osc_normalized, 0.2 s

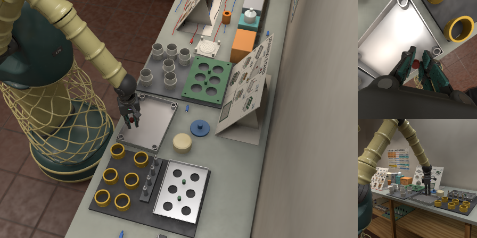R 681 -77 96, 0 0 -100, -64 -76 0, 19. Camera 1346 -692 1354, -33 48 -82, 83 56 -1

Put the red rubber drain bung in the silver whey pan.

[-0.090, 0.161, -0.063, -0.009, -0.006, 0.413, 1.00]
